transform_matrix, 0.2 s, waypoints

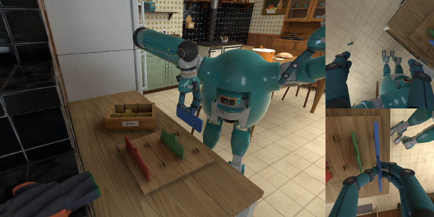R 437 -134 182, -10 7 -99, -81 58 12, 0, tips 0 -9 144, 12 8 145, -12 8 145. L 448 222 350, 0 0 -100, 0 -100 0, 126, tips 0 75 145, 12 -74 147, -12 -74 147. Camera 1078 41 512, -81 -38 -44, -42 91 0
right matrix: -0.583 -0.806 -0.099 0.437 -0.812 0.579 0.071 -0.134 0.000 0.122 -0.993 0.182; gripper: 0.000; thumb: 0.000 -0.009 0.144; index: 0.012 0.008 0.145; middle: -0.012 0.008 0.145
left matrix: 1.000 0.001 0.000 0.448 0.001 -1.000 -0.001 0.222 0.000 0.001 -1.000 0.350; gripper: 0.126; thumb: 0.000 0.075 0.145; index: 0.012 -0.074 0.147; middle: -0.012 -0.074 0.147

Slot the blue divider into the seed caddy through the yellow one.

right matrix: -0.584 -0.805 -0.100 0.437 -0.812 0.580 0.073 -0.135 0.000 0.124 -0.992 0.185; thumb: 0.000 0.013 0.131; index: 0.012 -0.010 0.137; middle: -0.012 -0.009 0.137
left matrix: 1.000 -0.002 0.000 0.448 -0.002 -1.000 -0.001 0.221 0.000 0.001 -1.000 0.350
